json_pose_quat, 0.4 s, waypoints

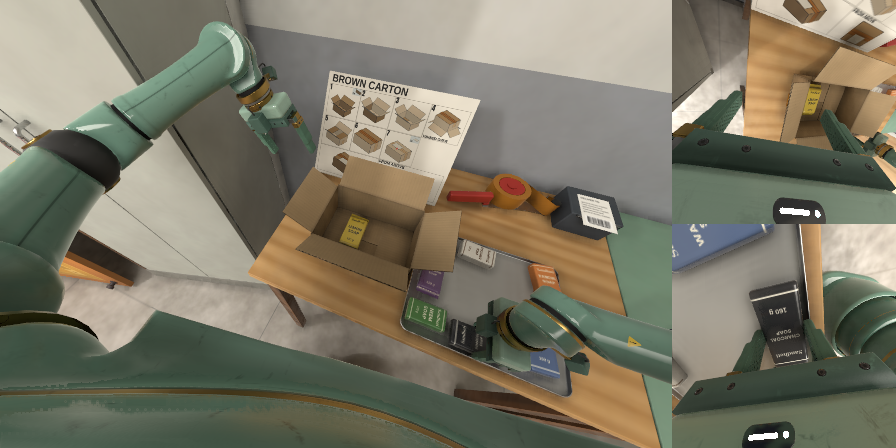R 277 -266 28, -1 -1 -100, -99 13 0, 55. L 562 238 216, 9 -36 -93, -18 -92 34, 110. Base. Camera 135 17 582, 54 14 -83, 25 -97 0
{"right": {"position": [0.277, -0.266, 0.028], "rotation": [0.004, 0.658, -0.753, 0.001], "gripper": 0.055}, "left": {"position": [0.562, 0.238, 0.216], "rotation": [0.178, 0.979, -0.079, 0.058], "gripper": 0.110}, "base": [0.000, 0.000, 0.000]}

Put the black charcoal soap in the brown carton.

{"right": {"position": [0.277, -0.267, 0.038], "rotation": [0.002, 0.658, -0.753, 0.002], "gripper": 0.040}}
